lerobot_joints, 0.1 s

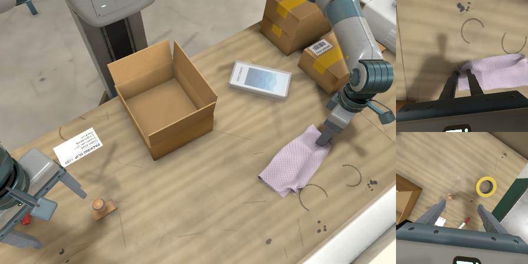R joints 121 53 -115 91 108 -90 14, 621 -400 241, 0 1 -100, 34 -94 -1, 100. L joints 77 34 -79 66 -98 86 45, 750 281 15, 2 -9 -100, 24 -97 9, 30. Torso joints 664. Camera 884 -258 809, -40 27 -88, 57 82 -1
{"right_j1.pos": 121.0, "right_j2.pos": 52.9, "right_j3.pos": -115.3, "right_j4.pos": 91.0, "right_j5.pos": 108.3, "right_j6.pos": -89.6, "right_j7.pos": 13.9, "right_grip.pos": 78, "left_j1.pos": 77.4, "left_j2.pos": 33.9, "left_j3.pos": -78.6, "left_j4.pos": 66.1, "left_j5.pos": -97.7, "left_j6.pos": 85.8, "left_j7.pos": 45.0, "left_grip.pos": 24, "t1.pos": 663.6}

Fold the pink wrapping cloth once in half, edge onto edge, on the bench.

{"right_j1.pos": 121.0, "right_j2.pos": 52.8, "right_j3.pos": -115.3, "right_j4.pos": 90.9, "right_j5.pos": 108.3, "right_j6.pos": -89.6, "right_j7.pos": 13.8, "right_grip.pos": 78, "left_j1.pos": 76.9, "left_j2.pos": 33.8, "left_j3.pos": -78.1, "left_j4.pos": 65.9, "left_j5.pos": -97.2, "left_j6.pos": 85.0, "left_j7.pos": 44.7, "left_grip.pos": 18, "t1.pos": 663.3}
